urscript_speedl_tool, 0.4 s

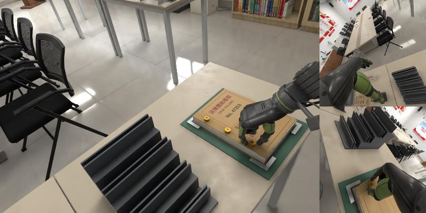R 176 517 388, -1 100 0, -98 0 18, 11, tips 15 28 124, 16 64 126, 7 45 69, -10 41 62, -21 40 56. L -151 27 218, 0 100 0, 84 0 -54, 96, tips 15 12 123, 21 -106 124, 4 -106 125, -13 -107 122, -28 -104 102. Camera 567, -11 66 74, 99 16 0

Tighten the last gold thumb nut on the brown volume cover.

speedl(in_tool([0.000, 0.000, 0.000, 0.00, 0.00, 0.00]), a=5) # right
rq_move(255) # right
set_thumb([-0.012, 0.027, -0.003]) # right
set_index([0.014, -0.026, -0.005]) # right
set_middle([0.000, 0.000, 0.000]) # right
set_ring([0.000, 0.000, 0.000]) # right
set_little([0.000, 0.000, 0.000]) # right
speedl(in_tool([0.000, 0.000, 0.000, 0.00, 0.00, 0.00]), a=5) # left
rq_move(0) # left
set_thumb([0.000, 0.000, 0.000]) # left
set_index([0.000, 0.000, 0.000]) # left
set_middle([0.000, 0.000, 0.000]) # left
set_ring([0.000, 0.000, 0.000]) # left
set_little([0.000, 0.000, 0.000]) # left
